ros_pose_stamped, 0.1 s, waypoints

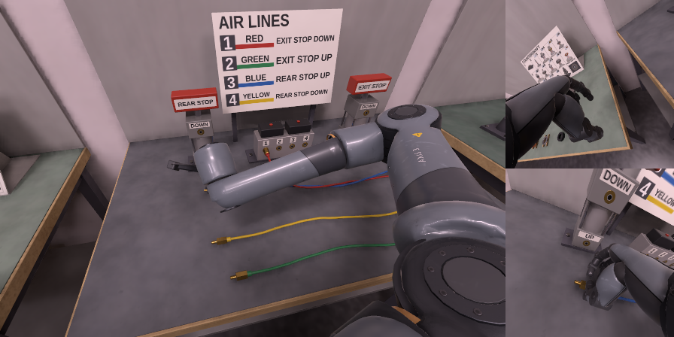R 577 -148 20, 13 17 -98, 81 -58 1, 0, tips 18 35 108, 25 58 109, 6 44 75, -13 40 66. L 439 373 163, 0 0 -100, -100 -1 0, 38, tips 17 -9 123, 27 -84 125, 6 -44 75, -13 -40 67. Base. Head -28 42. Camera 124 -39 494, 66 -35 -67, -47 -88 0
right_pose: {position: {x: 0.5775, y: -0.1477, z: 0.0204}, orientation: {x: -0.885, y: -0.454, z: -0.095, w: 0.045}}
right_gripper: {position: 0.0000}
right_thumb: {thumb_x: 0.0175, thumb_y: 0.0354, thumb_z: 0.1076}
right_index: {index_x: 0.0249, index_y: 0.0575, index_z: 0.1091}
right_middle: {middle_x: 0.0056, middle_y: 0.0438, middle_z: 0.0746}
right_ring: {ring_x: -0.0131, ring_y: 0.0403, ring_z: 0.0664}
left_pose: {position: {x: 0.4391, y: 0.3732, z: 0.1632}, orientation: {x: -0.709, y: 0.705, z: 0.001, w: 0.001}}
left_gripper: {position: 0.0382}
left_thumb: {thumb_x: 0.0166, thumb_y: -0.0092, thumb_z: 0.1234}
left_index: {index_x: 0.0269, index_y: -0.0838, index_z: 0.1249}
left_middle: {middle_x: 0.0056, middle_y: -0.0440, middle_z: 0.0746}
left_ring: {ring_x: -0.0131, ring_y: -0.0405, ring_z: 0.0666}
base: {forward: 0.0000, left: 0.0000, turn_left: 0.000}
head: {pan: -0.489, tilt: 0.732}

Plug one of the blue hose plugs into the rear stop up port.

right_pose: {position: {x: 0.5744, y: -0.1484, z: 0.0202}, orientation: {x: -0.890, y: -0.445, z: -0.094, w: 0.042}}
right_gripper: {position: 0.0037}
right_thumb: {thumb_x: 0.0176, thumb_y: 0.0315, thumb_z: 0.1080}
right_index: {index_x: 0.0256, index_y: 0.0606, index_z: 0.1093}
right_middle: {middle_x: 0.0056, middle_y: 0.0439, middle_z: 0.0738}
right_ring: {ring_x: -0.0132, ring_y: 0.0404, ring_z: 0.0658}
left_pose: {position: {x: 0.4391, y: 0.3732, z: 0.1636}, orientation: {x: -0.709, y: 0.705, z: 0.003, w: 0.004}}
left_gripper: {position: 0.0383}
left_thumb: {thumb_x: 0.0168, thumb_y: -0.0091, thumb_z: 0.1234}
left_index: {index_x: 0.0273, index_y: -0.0839, index_z: 0.1249}
left_ring: {ring_x: -0.0135, ring_y: -0.0404, ring_z: 0.0662}
base: {forward: -0.0002, left: 0.0000, turn_left: 0.000}
head: {pan: -0.475, tilt: 0.735}
